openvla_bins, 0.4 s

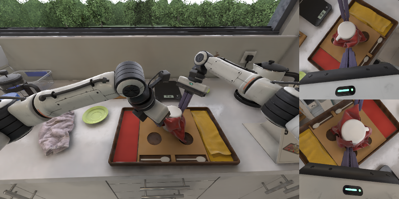R 146 67 569, -31 89 32, -71 -44 55, 2. L 36 91 459, 30 52 80, 70 45 -55, 2. Base. Head -3 39. Camera 465, 0 -78 -63

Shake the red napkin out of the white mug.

128 128 128 128 128 128 0 139 105 123 119 124 133 0 128 128 128 128 128
